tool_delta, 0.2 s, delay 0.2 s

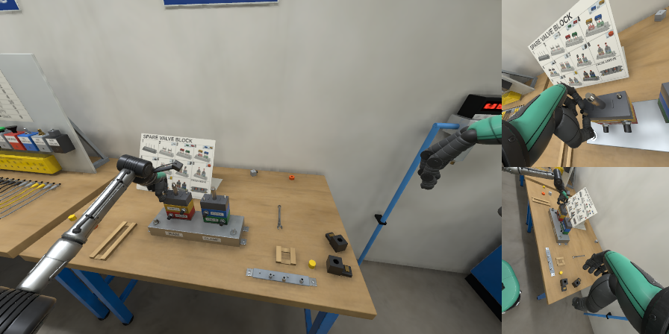R 301 156 190, 0 100 -1, -60 1 80, 62, tips 15 8 124, 21 85 125, 4 85 125, -13 85 122, -28 88 109. L -320 441 508, 1 100 -1, 27 -1 -96, 9, tips 17 -30 106, 18 -64 106, 7 -44 65, -10 -42 58, -22 -41 52. Base. Camera 601, 0 52 85, 100 -1 0

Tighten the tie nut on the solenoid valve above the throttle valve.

R500500500500500500501t500500500i500500500m500500500r500500500 L501500499501500398492t500495500i500505501m500501510r500501508l501502508 B500500500
